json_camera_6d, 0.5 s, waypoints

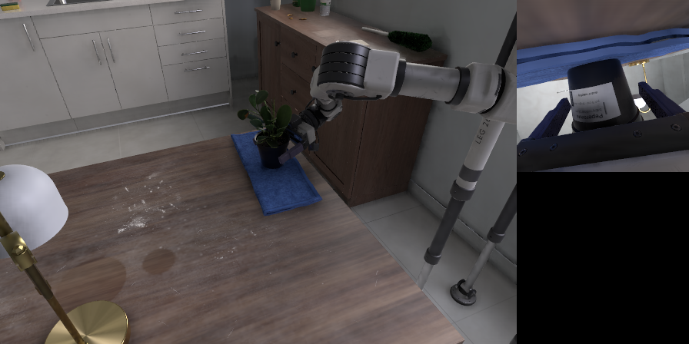R 31 -64 943, -78 56 -27, 57 47 -67, 110. Camera 1321, -3 -80 -60
{"arm": {"position": [0.031, -0.064, 0.943], "rotation": [0.251, 0.680, 0.689, 0.575, 0.468, -0.671], "gripper": 0.110}}

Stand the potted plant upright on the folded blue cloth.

{"arm": {"position": [0.064, -0.081, 0.958], "rotation": [0.251, 0.680, 0.688, 0.575, 0.467, -0.672], "gripper": 0.110}}
